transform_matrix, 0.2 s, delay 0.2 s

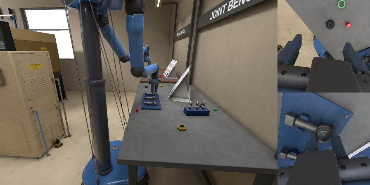R 410 -92 55, 0 0 -100, 99 -17 0, 31. L 591 217 225, 0 0 -100, 1 -100 0, 94. Base. Camera -457 -879 424, 62 72 -31, 76 -65 0
right matrix: 0.168 0.986 -0.002 0.410 0.986 -0.168 0.002 -0.092 0.002 -0.003 -1.000 0.055; gripper: 0.031
left matrix: 1.000 0.006 -0.001 0.591 0.006 -1.000 0.000 0.217 -0.001 0.000 -1.000 0.225; gripper: 0.094
base: 0.000 0.000 0.000

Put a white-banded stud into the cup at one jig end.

right matrix: 0.168 0.986 -0.002 0.409 0.986 -0.168 0.002 -0.092 0.001 -0.002 -1.000 0.087; gripper: 0.042
left matrix: 0.999 0.054 0.000 0.524 0.054 -0.999 0.000 0.234 0.000 0.000 -1.000 0.178
